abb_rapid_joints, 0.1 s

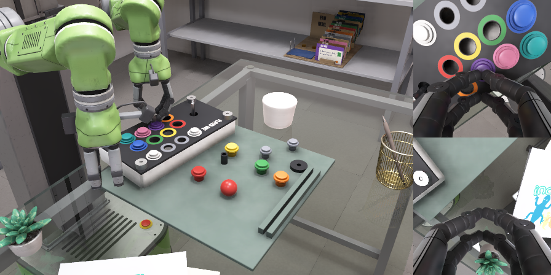R joints 7 -29 94 42 53 -140 90, 462 -248 113, -3 -2 -100, 73 -68 -1, 0, tips 18 -4 147, 18 6 147, -18 6 146, -18 -5 146. L joints -34 -46 86 68 126 139 -154, 344 20 80, 0 0 -100, -70 -72 0, 0, tips 19 6 147, 18 -8 147, -18 -8 147, -18 6 147. Torso joints 654. Base. Camera 912 -600 551, -47 69 -55, 84 55 -2
T_ROB_R: MoveAbsJ [6.6,-28.5,94.5,41.8,52.8,-140.3,90.2], vmax, fine, tool0;
T_ROB_R: g_MoveTo 0.0;
T_ROB_R: Set_thumb [18.3,-4.4,146.8];
T_ROB_R: Set_index [18.4,6.3,146.9];
T_ROB_R: Set_middle [-18.4,6.1,146.1];
T_ROB_R: Set_ring [-18.4,-4.8,146.2];
T_ROB_L: MoveAbsJ [-34.2,-45.9,86.4,68.1,126.2,139.4,-153.5], vmax, fine, tool0;
T_ROB_L: g_MoveTo 0.0;
T_ROB_L: Set_thumb [18.9,6.1,146.9];
T_ROB_L: Set_index [18.4,-7.9,147.0];
T_ROB_L: Set_middle [-18.4,-7.9,147.0];
T_ROB_L: Set_ring [-18.4,6.0,147.4];
Set_torso [653.8];
Set_base [0.0,0.0,0.0];

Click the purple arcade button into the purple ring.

T_ROB_R: MoveAbsJ [6.6,-28.5,94.4,41.8,52.8,-140.3,90.2], vmax, fine, tool0;
T_ROB_R: Set_thumb [18.3,5.5,142.0];
T_ROB_R: Set_index [18.4,-8.4,139.9];
T_ROB_R: Set_middle [-18.4,-6.4,140.5];
T_ROB_R: Set_ring [-18.4,8.4,139.9];
T_ROB_L: MoveAbsJ [-34.0,-45.4,85.4,68.2,126.8,138.5,-153.1], vmax, fine, tool0;
T_ROB_L: Set_thumb [18.9,1.1,144.9];
T_ROB_L: Set_index [18.4,-0.9,144.0];
T_ROB_L: Set_middle [-18.4,-0.9,144.0];
T_ROB_L: Set_ring [-18.4,-3.0,143.4];
